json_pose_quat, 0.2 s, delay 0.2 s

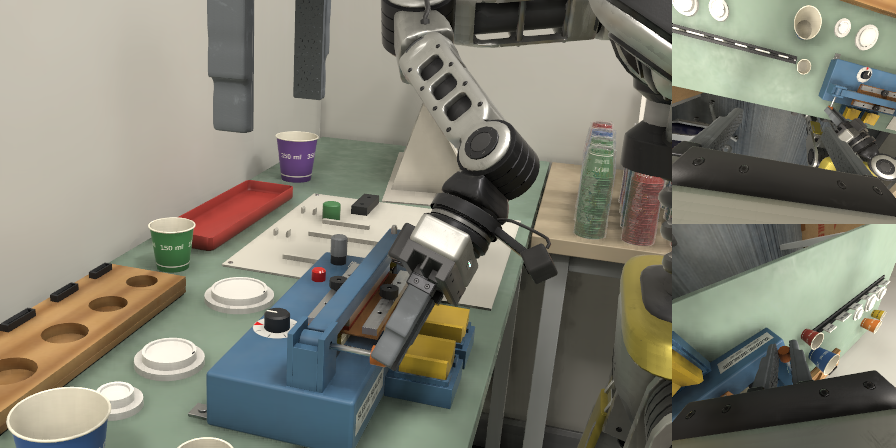R 262 209 923, 33 53 -79, 0 83 56, 16. L 302 393 1182, 0 0 -100, 0 -100 0, 110. Base. Camera 122 837 1261, 28 -90 -32, -95 -31 4
{"right": {"position": [0.262, 0.209, 0.923], "rotation": [0.158, 0.049, 0.944, 0.287], "gripper": 0.016}, "left": {"position": [0.302, 0.393, 1.182], "rotation": [0.000, 1.000, 0.001, 0.000], "gripper": 0.110}, "base": [0.000, 0.000, 0.000]}

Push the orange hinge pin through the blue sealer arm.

{"right": {"position": [0.265, 0.209, 0.923], "gripper": 0.000}}
